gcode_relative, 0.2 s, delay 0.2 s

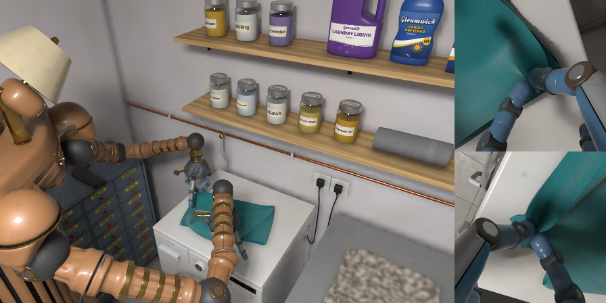R 580 114 935, -1 8 -100, 85 53 3, 1, tips 0 -7 177, 116 0 177, 1 13 178, -124 0 174. L 513 469 926, -4 -3 -100, -90 43 2, 1, tips 0 11 176, 116 0 177, 0 -10 176, -116 0 177. Camera 445 -861 2014, 14 83 -55, 98 -19 -3

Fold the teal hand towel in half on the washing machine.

T1 G91 G1 X18.0 Y-10.5 Z26.9 A3.9 B0.5 C0.9 S0.0
T2 G91 G1 X-18.1 Y-15.0 Z28.4 A-2.5 B3.1 C6.7 S0.0
